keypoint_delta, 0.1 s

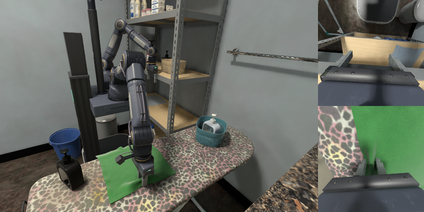R -46 542 449, 0 100 1, -53 -1 85, 29. L -48 305 1238, 0 100 0, -53 0 85, 110. Camera 1197, 2 41 91, 100 -4 0

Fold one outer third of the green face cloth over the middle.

R501503498499500503504500496 L500500500500500500500500500
